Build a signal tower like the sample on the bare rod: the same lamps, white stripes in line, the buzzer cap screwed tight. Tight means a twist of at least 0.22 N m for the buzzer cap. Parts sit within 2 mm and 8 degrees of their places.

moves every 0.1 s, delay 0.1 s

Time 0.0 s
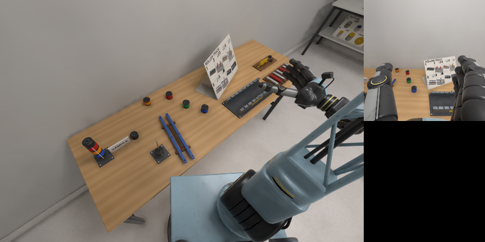C556 R602614379439507579579501561152t500408676i530590678m500590678r470590678e592511294

hold
R500498500
R500494500e500494500
R500489500e501488501
R500484500e501483501
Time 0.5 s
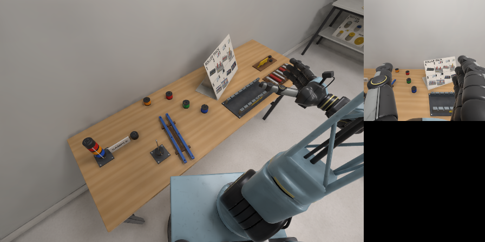C556 R602614379439507579579501561152t500408676i530590678m500590678r470590678e592510294

R500479500e499480499
R499474500e496477497
R499475499e497477498
R500476500e498478499
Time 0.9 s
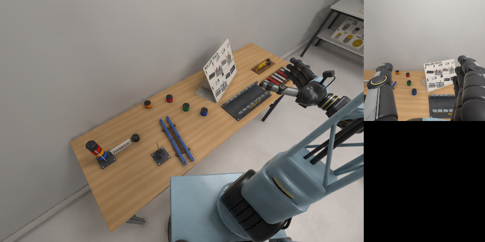C556 R602613379439507579579501561152t500408676i530590678m500590678r470590678e591510293

R501478500e500479499
R500480500e501480500
R500480500e500480500
R500480500e500480500
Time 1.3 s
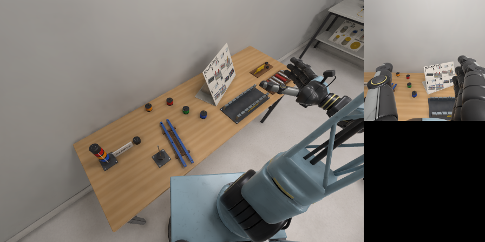C556 R602612379439507579579501561152t500408676i530590678m500590678r470590678e591511293

R500480500e501480501
R500480500e501479501
R500479500e500479500
R499480500e500479500
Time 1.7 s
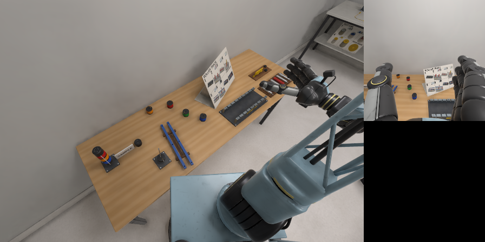C556 R602613379439507579579501561152t500408676i530590678m500590678r470590678e591511293

R499480500e501479501
R500479500e501479500
R500478500e499479500
R500478499e499479500
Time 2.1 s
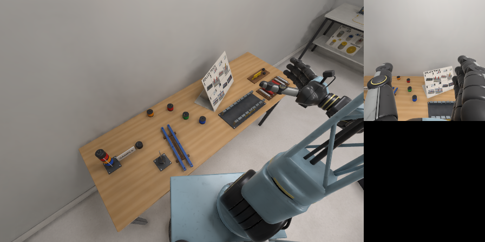C556 R602613379439507579579501561152t500408676i530590678m500590678r470590678e591511293

R500479500e500479500
R500480500e501480500
R500482500e502481501
R500485500e505482504
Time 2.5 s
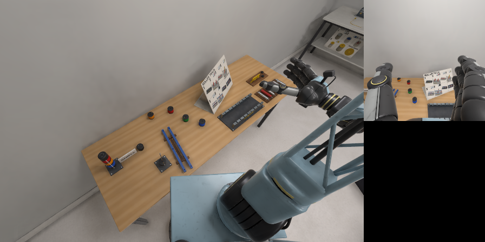C556 R602613379439507579579501561152t500408676i530590678m500590678r470590678e590511293

R500491500e505487504
hold
hold
hold
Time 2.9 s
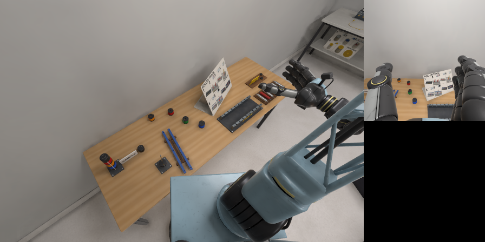C556 R602615379439507579579501561152t500408676i530590678m500590678r470590678e592511294

hold
R500499500
B498500500
B489500500
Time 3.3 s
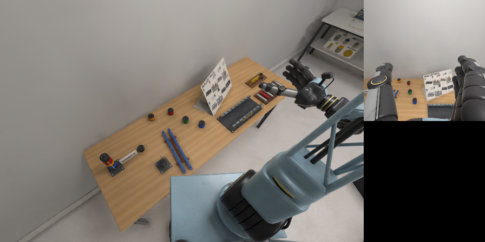C556 R602614379439507579579501561152t500408676i530590678m500590678r470590678e592511294

B474500500
B460500500
B453500500
B454500500
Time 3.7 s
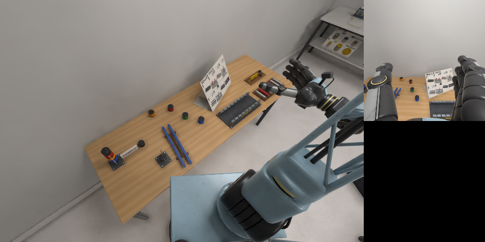C556 R602614379439507579579501561152t500408676i530590678m500590678r470590678e592511295

B462500501
B477500501
hold
hold
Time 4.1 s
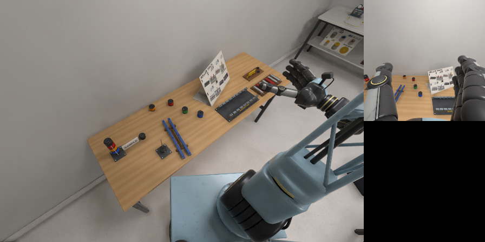C556 R602614379439507579579501561152t500408676i530590678m500590678r470590678e592511296

hold
hold
hold
hold
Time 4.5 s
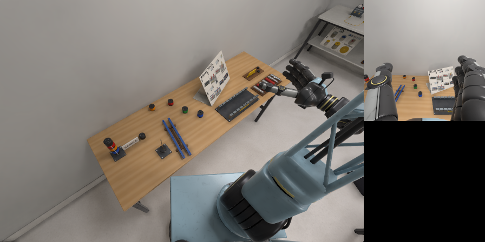C556 R602614379439507579579501561152t500408676i530590678m500590678r470590678e592511295

hold
hold
hold
R497505501498492497500t500503500i500497500m500497500r500497500
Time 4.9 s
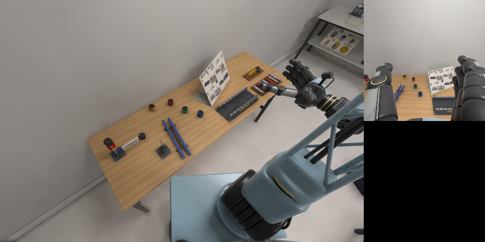C556 R602614379439507579579501561152t500408676i530590678m500590678r470590678e592511294

R493511502496483495500t500507500i500493500m500493500r500493500
R490516504495475492500t500509500i500491500m500491500r500491500
R488519505495470489500t500510499i500490499m500490499r500490499
R485521505495468487500t500509499i500490499m500490499r500490499
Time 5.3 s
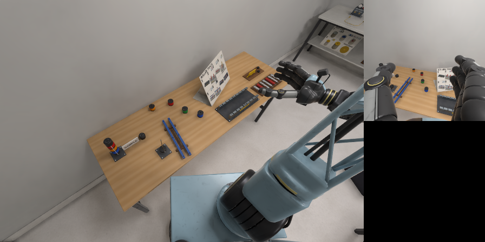C556 R597621379418519554555498584139t500417676i530580678m500580678r470580678e596515302

R484522505496468486500t500508500i500490500m500490500r500490500
R484523506497468486500t500507500i500490500m500490500r500490500
R483524507499468485500t500507500i500489500m500489500r500489500
R483526509500469484500t500507500i500489500m500489500r500489500
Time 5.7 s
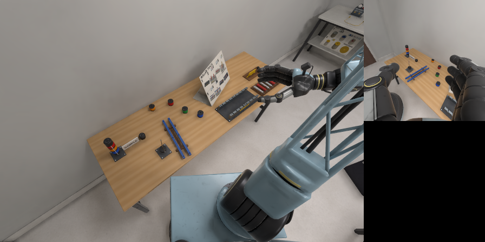C556 R591631381409539512510495599117t500426676i530567678m500567678r470567678e598521315

R482527509501469483500t500508499i500489500m500489500r500489500
R482528510503469482500t500508499i500489500m500489500r500489500
R481530511505470482500t500509500i500489500m500489500r500489500
R481533513507471481500t500509500i500489500m500489500r500489500
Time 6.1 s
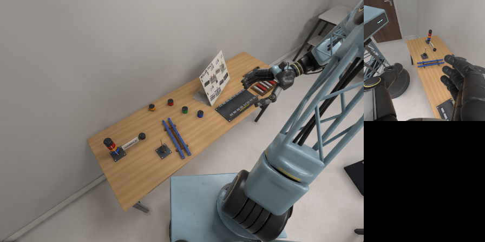C556 R584644384424560475465494593095t500435676i530553678m500553678r470553678e592525327

R481536514508472480500t500510500i500495500m500495500r500495500
R481539516510473479500t500510500i500495500m500495500r500495500
R482542519513474479500t500510500
R484544521515477478500t500510500i500497500m500497500r500497500
